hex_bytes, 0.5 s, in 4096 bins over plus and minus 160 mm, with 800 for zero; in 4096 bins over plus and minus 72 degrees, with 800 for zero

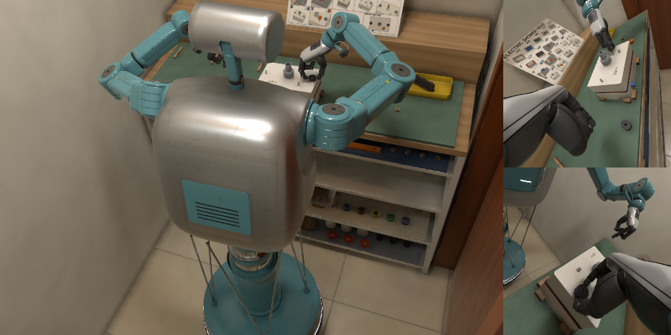R 99 1052 1336, 0 100 -1, -99 0 16, 18, tips 15 24 124, 16 69 125, 7 44 70. L -204 1020 1403, 0 100 0, -87 0 -49, 0, tips 21 -44 80, 17 -48 125, 7 -43 75. Base. Camera 1984, -8 74 66, 99 10 0

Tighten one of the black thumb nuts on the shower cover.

800800800800800800FFF7CA8CD7F285A72C7E7800800800800800800800800800FFF800800800800800800800800800800800800
